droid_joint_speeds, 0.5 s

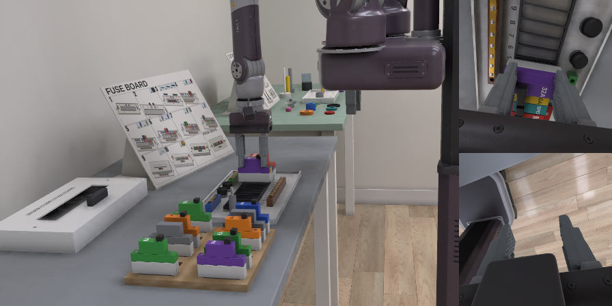R joints 62 28 39 113 -43 0 -19, 186 -425 132, 0 0 -100, 0 -100 0, 58. L joints -29 46 29 105 1 0 -54, 335 38 79, 0 0 -100, 99 15 0, 44. Torso joints 833. Base. Camera -186 1347 427, 40 -89 -22, -92 -39 -6

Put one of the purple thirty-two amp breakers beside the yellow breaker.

[0.00, 0.00, 0.00, 0.00, 0.00, 0.00, 0.00, 0.39, 0.00, 0.04, 0.01, -0.03, -0.01, -0.02, 0.01, 0.63, 0.000, 0.000, 0.000, 0.000]
